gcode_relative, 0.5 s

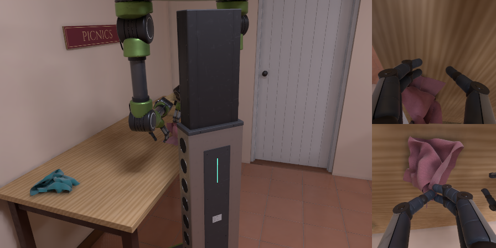R 520 -107 131, 14 24 -96, -75 66 6, 0, tips 0 -6 143, 12 5 145, -12 5 145. L 418 45 77, 10 -15 -98, 70 71 -4, 46, tips 0 32 145, 12 -31 147, -12 -31 147. Base. Camera -1060 515 726, 86 -37 -34, -41 -91 -3

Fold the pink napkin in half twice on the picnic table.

T1 G91 G1 X0.1 Y-0.2 Z0.4 A0.1 B-0.3 C0.2 S0.0
T2 G91 G1 X-0.8 Y-2.2 Z-0.6
